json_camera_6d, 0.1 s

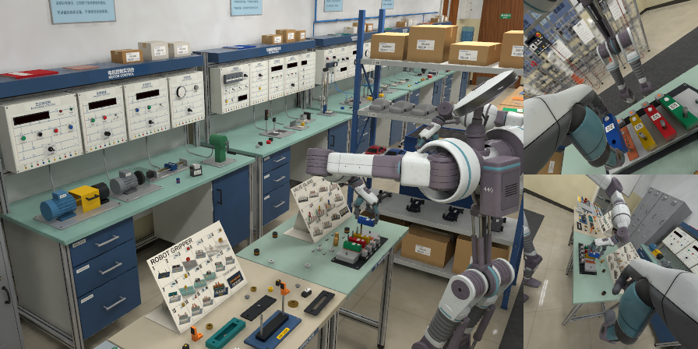R 882 -110 2634, 0 94 34, -93 12 -34, 22, tips 24 29 133, 25 88 135, 9 54 92. L 523 218 2440, 1 93 37, -83 -20 52, 52, tips 21 -9 153, 21 -107 155, 9 -55 79. Base. Camera 1169, 0 -94 -34
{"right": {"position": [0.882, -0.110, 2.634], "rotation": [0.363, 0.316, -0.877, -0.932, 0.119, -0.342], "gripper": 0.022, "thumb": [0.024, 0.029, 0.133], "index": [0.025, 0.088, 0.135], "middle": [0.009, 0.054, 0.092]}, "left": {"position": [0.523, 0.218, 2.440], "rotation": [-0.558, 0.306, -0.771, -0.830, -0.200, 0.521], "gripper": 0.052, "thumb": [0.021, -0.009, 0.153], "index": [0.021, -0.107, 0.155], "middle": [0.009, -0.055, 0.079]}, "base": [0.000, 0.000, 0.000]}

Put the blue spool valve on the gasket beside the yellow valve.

{"right": {"position": [0.882, -0.110, 2.634], "rotation": [0.363, 0.316, -0.877, -0.932, 0.119, -0.343], "gripper": 0.022, "thumb": [0.025, 0.029, 0.133], "index": [0.025, 0.088, 0.135], "middle": [0.009, 0.054, 0.092]}, "left": {"position": [0.523, 0.220, 2.440], "rotation": [-0.558, 0.307, -0.771, -0.830, -0.200, 0.521], "gripper": 0.036, "thumb": [0.023, -0.034, 0.151], "index": [0.024, -0.082, 0.153], "middle": [0.009, -0.055, 0.079]}, "base": [0.000, 0.000, 0.000]}
